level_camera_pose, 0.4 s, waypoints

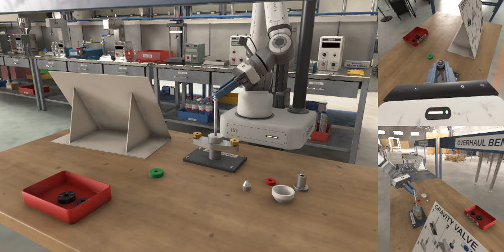R 87 199 911, -82 57 -6, -8 0 100, 18. Base. Camera 420, 0 31 95, 100 1 0
R522550478418557494492500600018 B500500500

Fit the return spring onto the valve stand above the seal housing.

R522553478418557494492500600013
